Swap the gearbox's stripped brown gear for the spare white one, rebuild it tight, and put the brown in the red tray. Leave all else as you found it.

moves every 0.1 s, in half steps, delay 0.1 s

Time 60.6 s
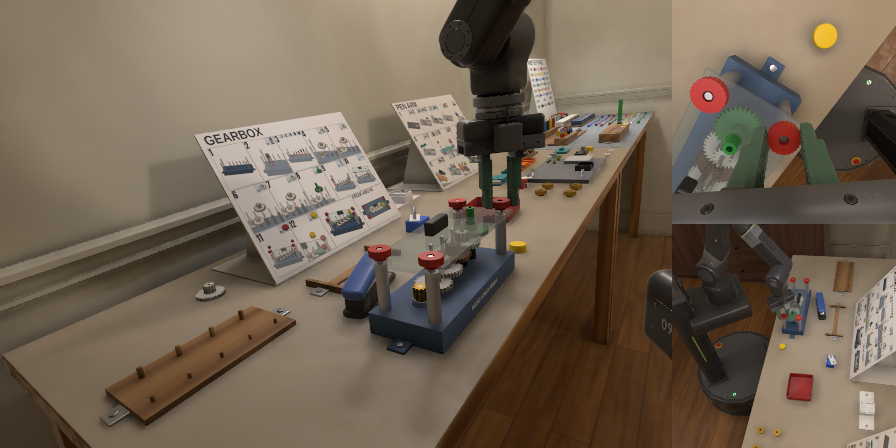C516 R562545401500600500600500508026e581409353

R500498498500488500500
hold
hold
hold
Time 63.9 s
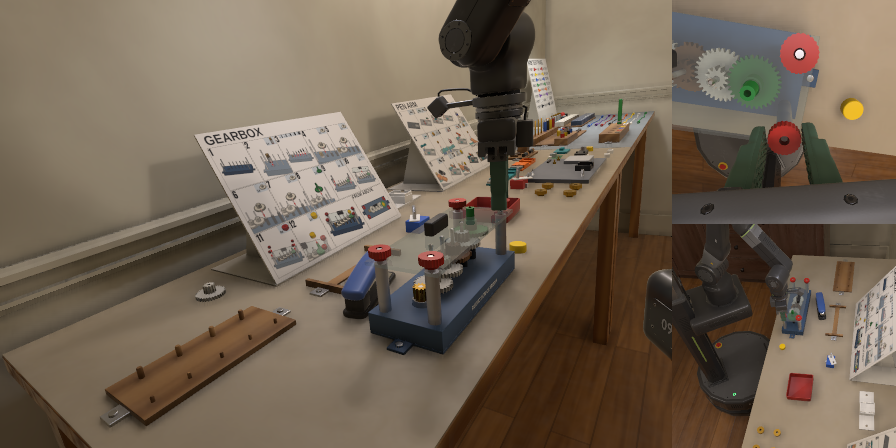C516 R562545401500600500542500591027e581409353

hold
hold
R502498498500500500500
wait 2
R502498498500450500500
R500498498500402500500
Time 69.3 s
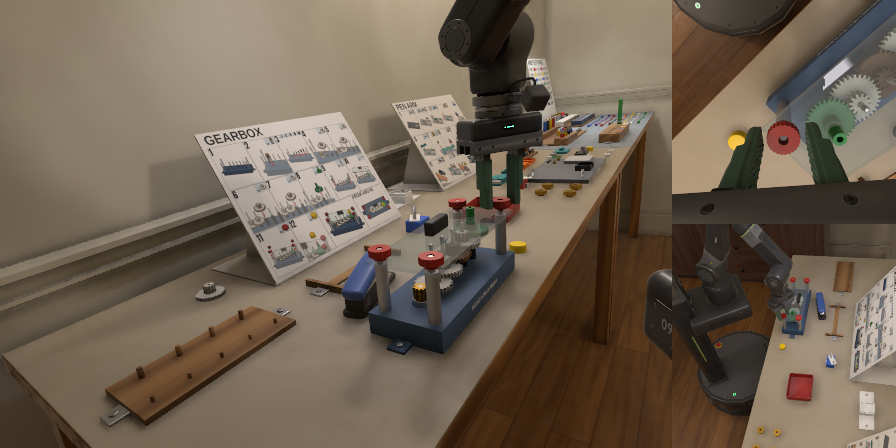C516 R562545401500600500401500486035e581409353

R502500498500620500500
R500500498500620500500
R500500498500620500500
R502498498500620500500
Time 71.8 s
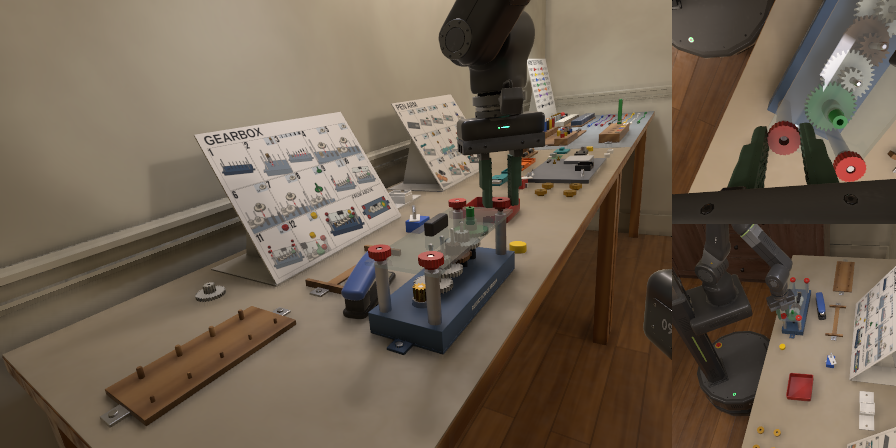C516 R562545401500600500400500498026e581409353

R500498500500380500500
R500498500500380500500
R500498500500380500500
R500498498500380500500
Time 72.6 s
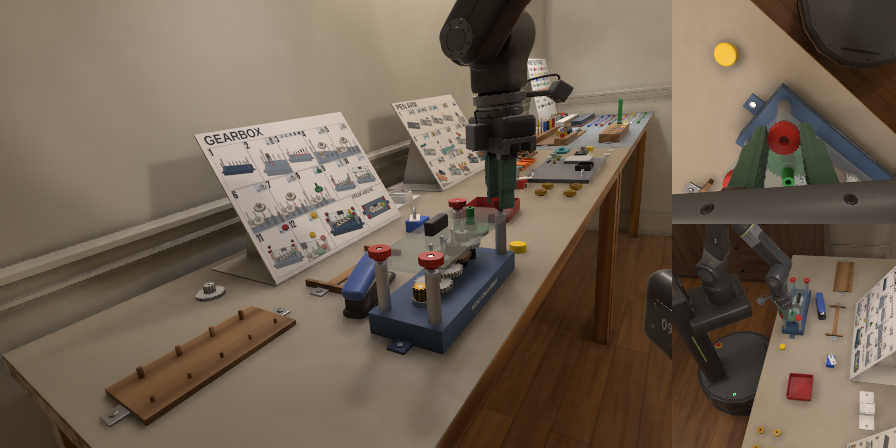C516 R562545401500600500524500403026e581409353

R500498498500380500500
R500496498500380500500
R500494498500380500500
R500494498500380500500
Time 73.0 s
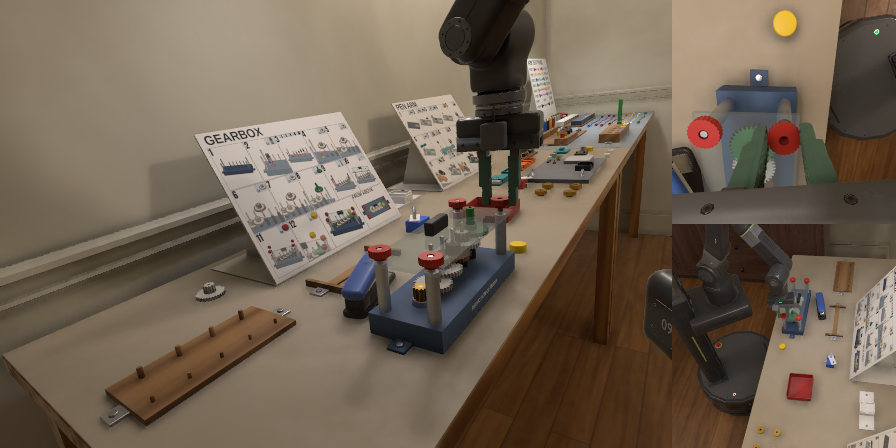C516 R562544401500600500590500457026e582409353

R500494498500388500500
R502496498500430500500
R502498498500474500500
hold
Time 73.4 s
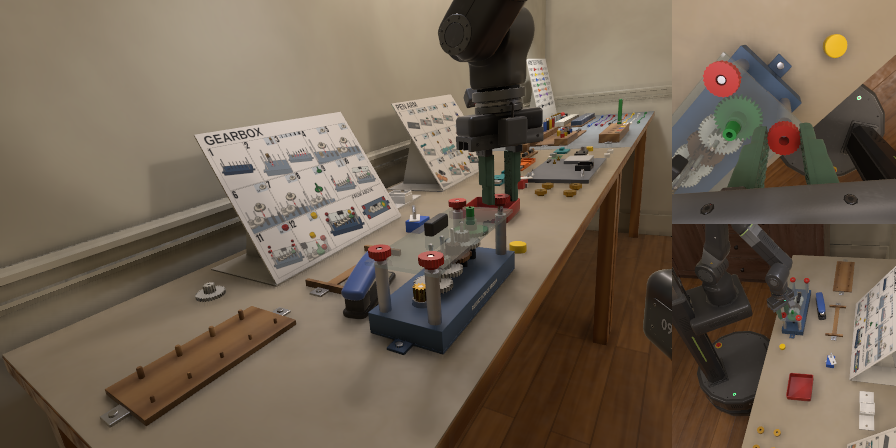C516 R562543401500600500598500520026e582409352

hold
R500478498500522500500
R500460500500546500500
R503456514502572500500
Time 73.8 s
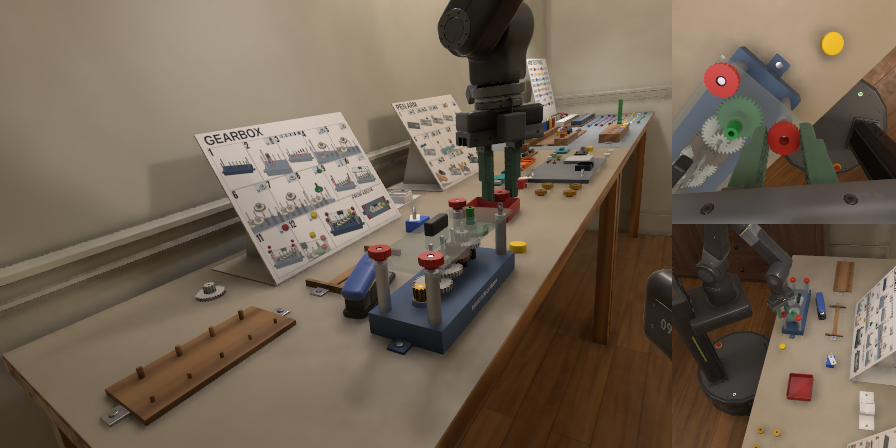C516 R562540401500600500599500510026e583408351

R505466532500592500500
R508488553500602500500
R510512571500602500500
R510532577500602500500
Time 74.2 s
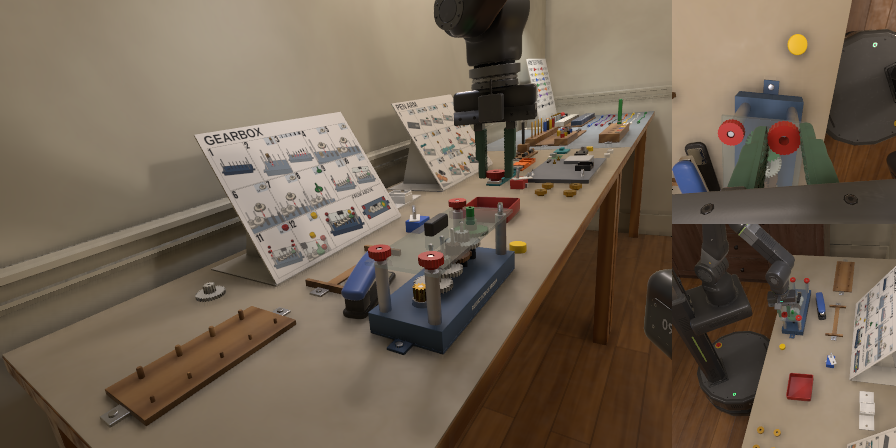C516 R563536410500600500584500445026e586407350

R510544573500604500500
R508556559502604500500
R507568548502602500500
R506576534502602500500
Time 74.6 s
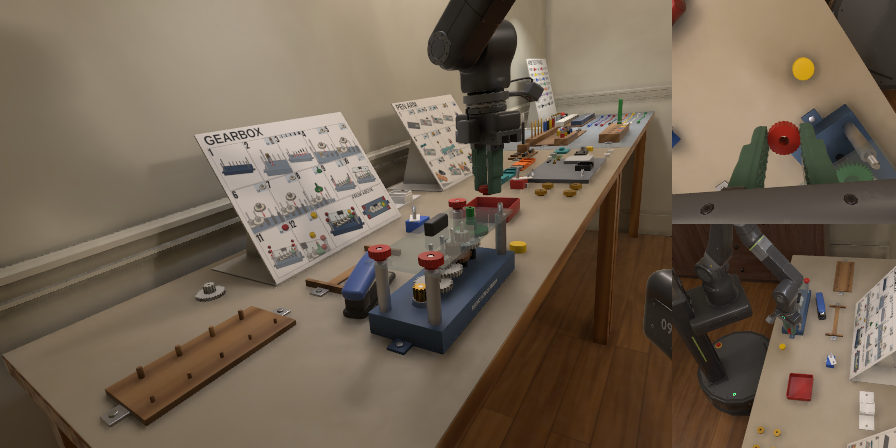C516 R565546424500600500522500402026e581414366

R505580524500602500500
R503580512500598500500
R501576506502588500500
R500554502502554500500
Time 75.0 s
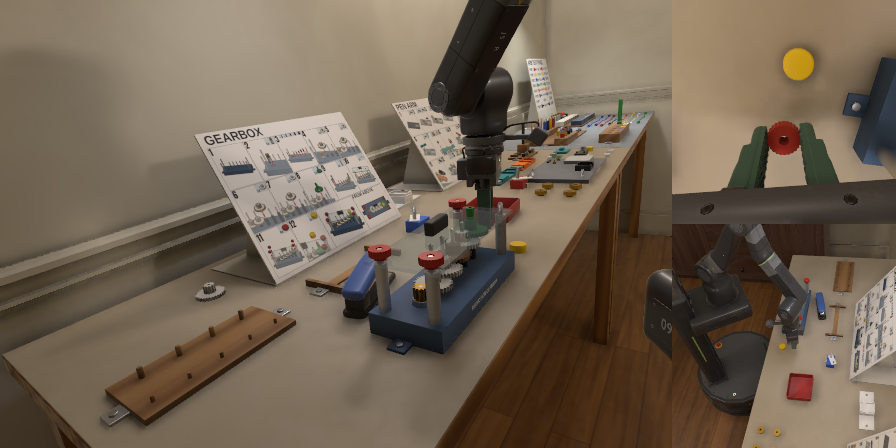C516 R566564429500600500451500413026e575425380

R502532498
R502514498
R500506498500500500514
R500500498500500500512
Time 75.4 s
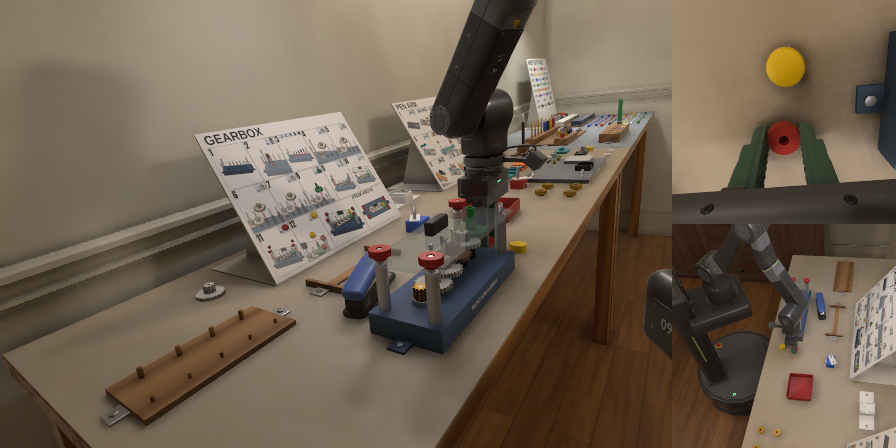C516 R566571430500600500438500422026e572430385

hold
hold
hold
hold
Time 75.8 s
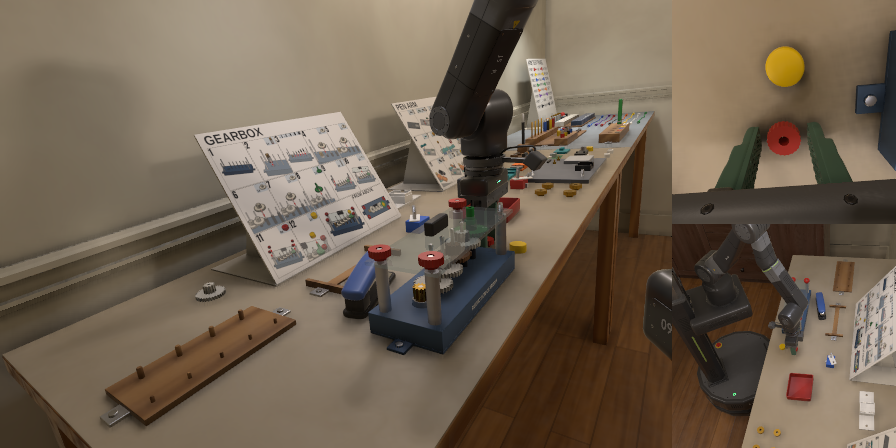C516 R566571430500600500438500422038e572430386

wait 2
R502474498500508500500
R500448498500522500500
R500434498500554500500
R500432496500588500500
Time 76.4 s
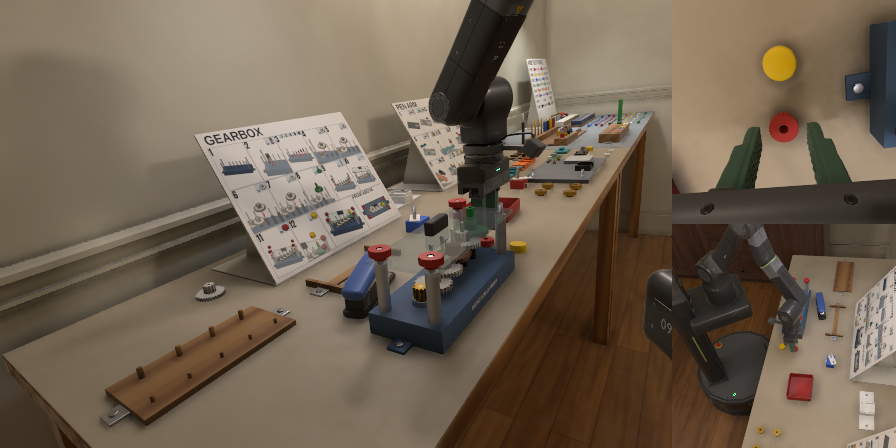C516 R566564429500600500429500430038e574427382

R497430494500604500500
R493430491500606500500
R489432487500606500500
R484434484500608500500
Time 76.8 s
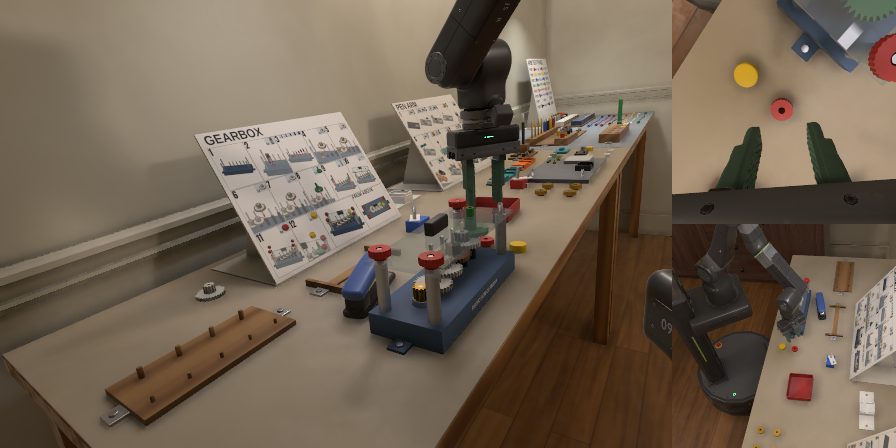C516 R565549428500600500400500498038e578419373

R479440476500608500500
R473446469500606502500
R464458460500606502500
R459472454500608500500
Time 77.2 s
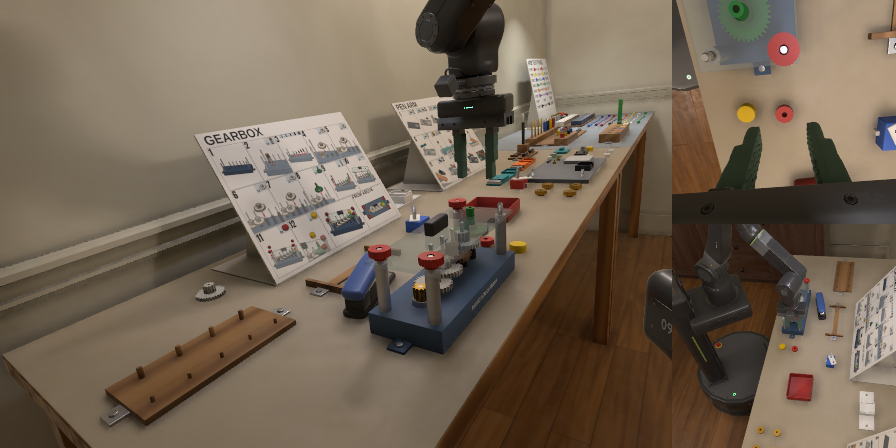C516 R559536423500600501428499570038e581413362

R457492452500608500500
R459512454500606500500
R468536465498606500500
R480550478500600502500
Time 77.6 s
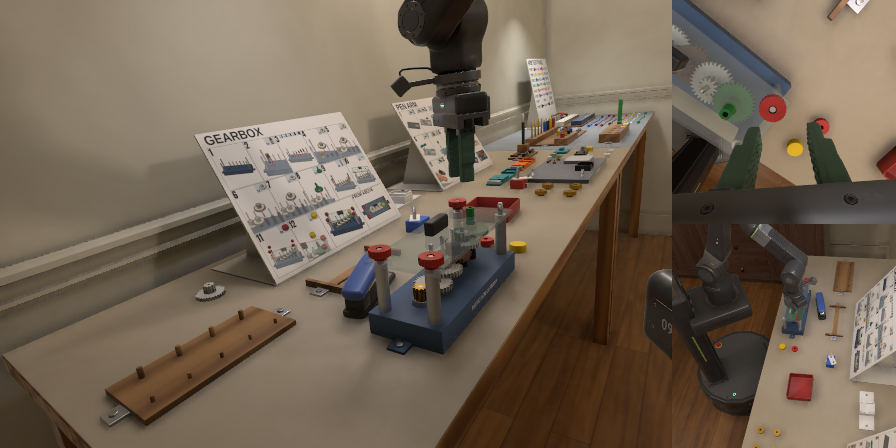C516 R550536413500600501499499600038e579411355

R491546491500568502500
R500532496500530500500
R502518498500508500500
R500506496500500500478
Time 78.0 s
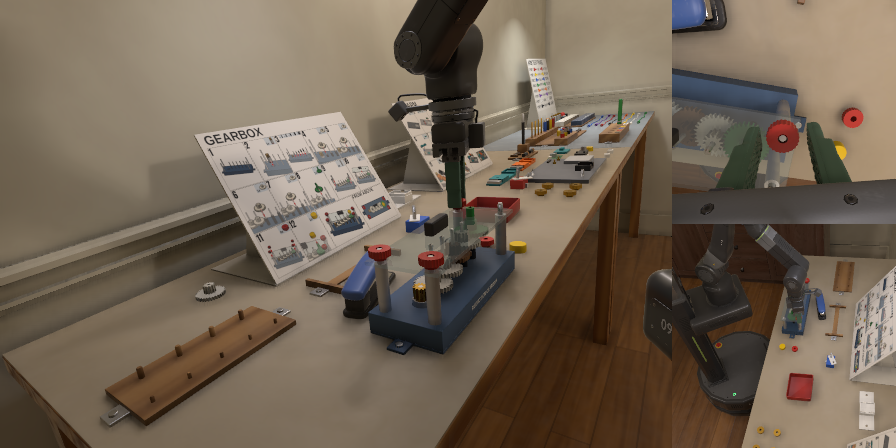C516 R549545412500600500540500592038e574414359

R502500498
R502498498
hold
hold
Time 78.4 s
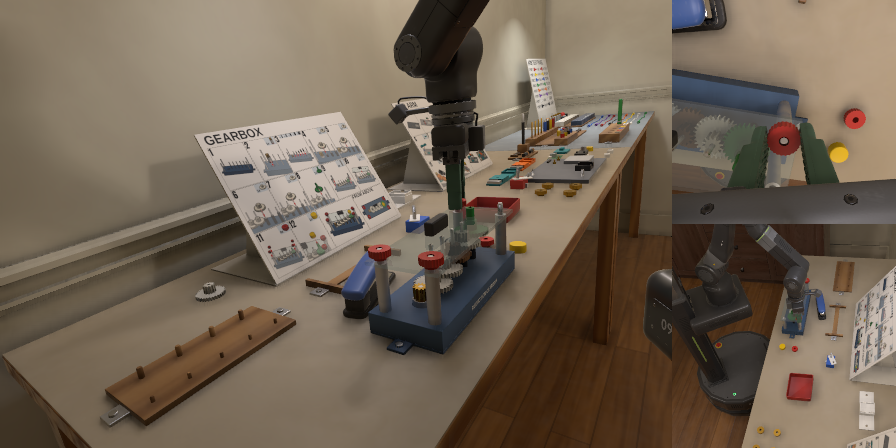C516 R548546412500600500540500592026e573414360

hold
R502498498500450502500
R502498498500402502500
R502498500500382500500
R502498500500380500500
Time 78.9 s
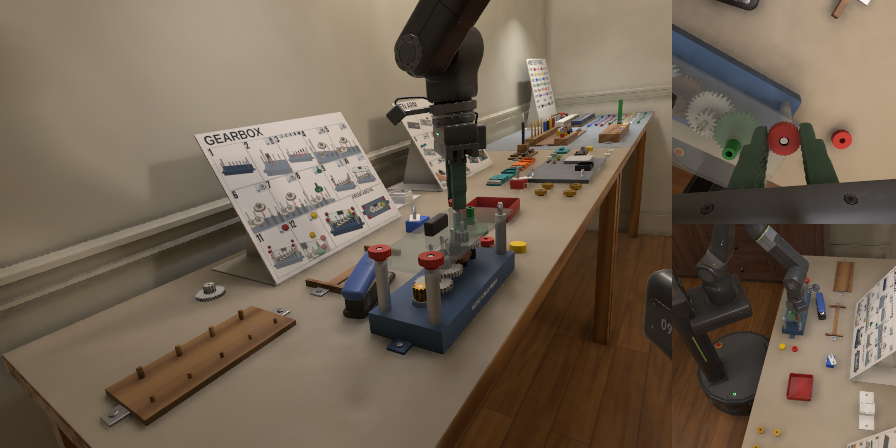C516 R548546411500600500495500600026e573414360

R502498500500378500500
R502498500500378500500
R502498500500380500500
R500498500500380500500
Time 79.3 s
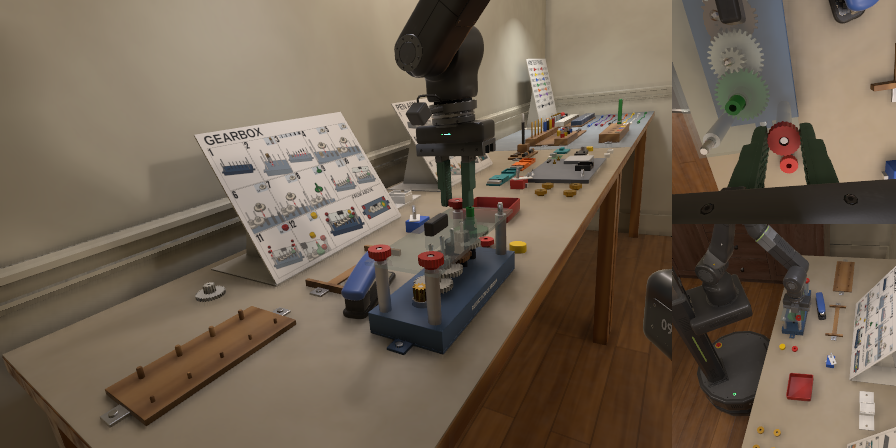C516 R549546411500600500419500559026e573414360

R500498500500380500500
R500498500500380500500
R500498500500380500500
R500498500500380500500
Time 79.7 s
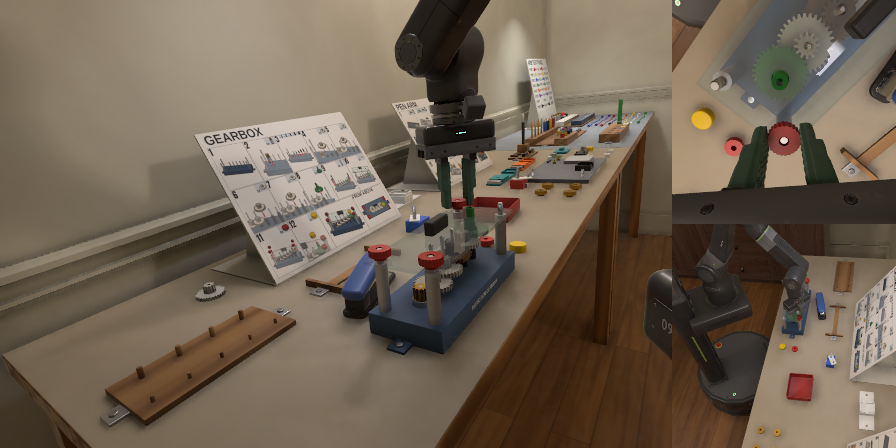C516 R549546411500600500403500474026e573414360

R500498500502378500500
R500498500502378500500
R500498500500380500500
R500498500500380500500
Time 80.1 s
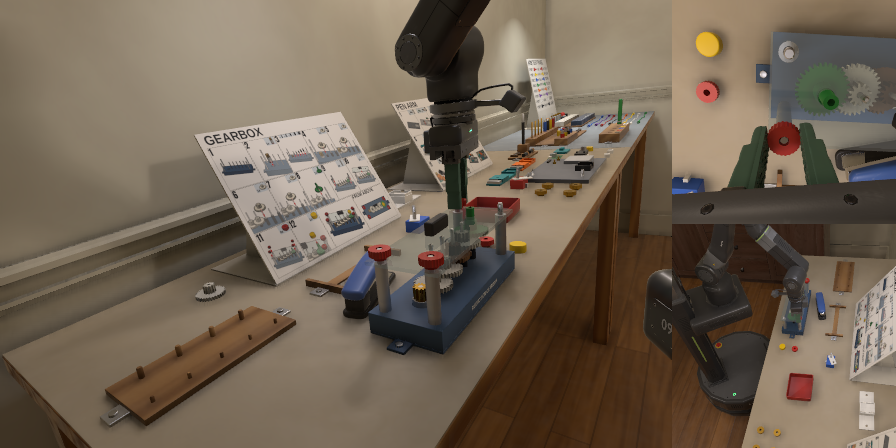C516 R549546411500600500460500409026e573414360

R500498500500380500500
R498498500500380502500
R498498500500380502500
R498498498500380500500
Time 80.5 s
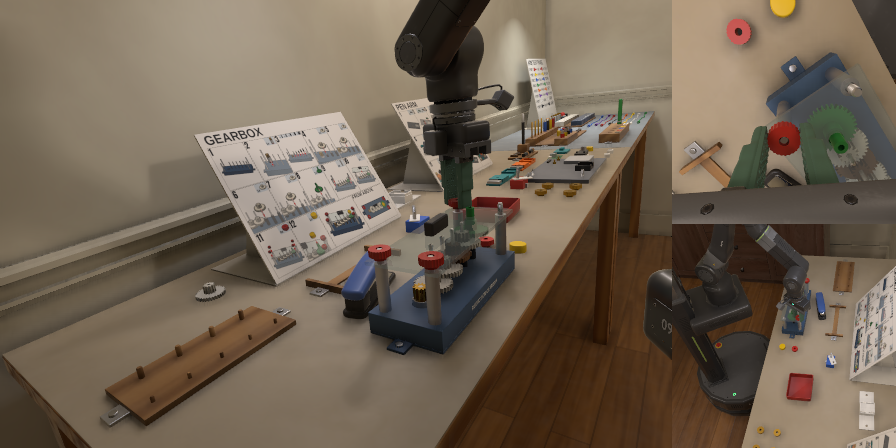C516 R549546412500600500546500411026e573414360

R500498498500380500500
R500498498500380502500
R500498498500380502500
R500498498500388500515
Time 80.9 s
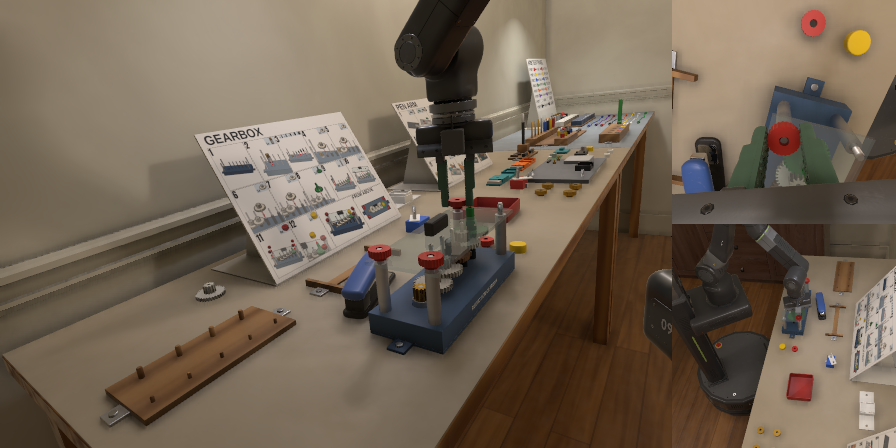C516 R549546412500600500598500479026e573414360

R500498498500424500510
R500498498500464502500
R500498498500488502500
hold
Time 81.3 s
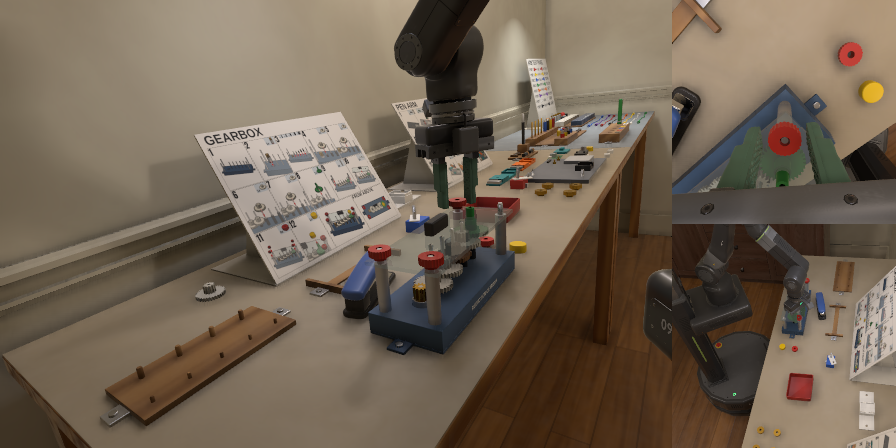C516 R548546412500600500596500526036e573414360

hold
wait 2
R502500498500550500500
R502500498500598500500
R502498498500618500500
